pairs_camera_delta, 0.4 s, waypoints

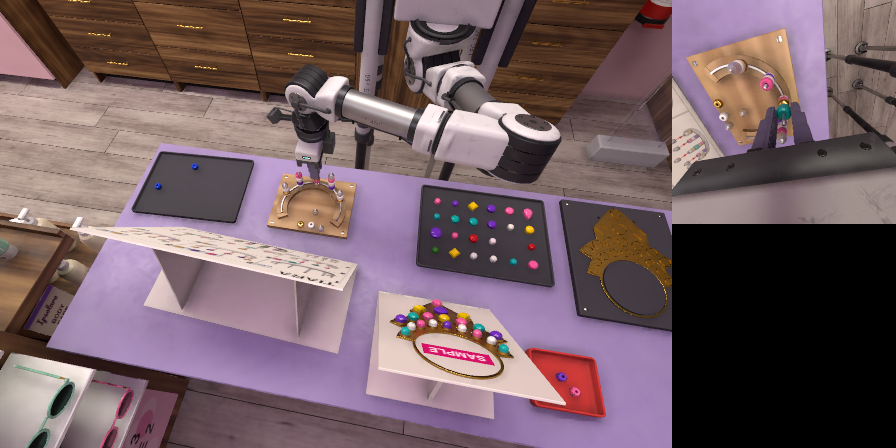R -47 -127 804, 1 49 87, 18 -86 48, 20. Base. Camera 714, -1 -49 -87

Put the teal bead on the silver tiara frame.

position x=-1 y=+5 z=+8 rotation rx=-0.1 ry=+0.0 rz=+0.1 grip=+11 | base forward=+0 left=+0 turn_left=+0.0
